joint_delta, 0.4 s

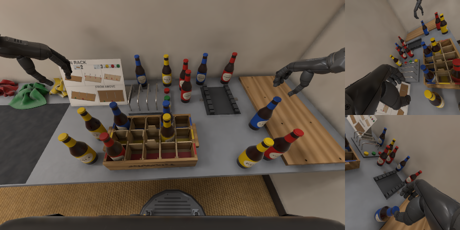R joints 88 80 -77 95 99 -64 -14, 469 -426 1081, 0 0 -100, 89 45 0, 43, tips 15 18 125, 21 76 126, 4 76 126, -13 76 122, -28 78 109. L joints 92 77 -72 91 118 -77 -39, 442 379 1145, 5 -7 -100, -57 82 -9, 40, tips 15 -19 125, 21 -74 125, 4 -74 126, -13 -75 122, -28 -76 110. Torso joints 340. Base. Head 0 52. Camera 72 0 1424, 61 0 -79, 0 -100 0

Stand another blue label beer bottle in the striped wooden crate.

R458512485485493552483500t500500500i500500500m500500500r500500500l500500500 L500500500500500500500501t500500500m500500500r500500500l500501500 B500500500 E499500
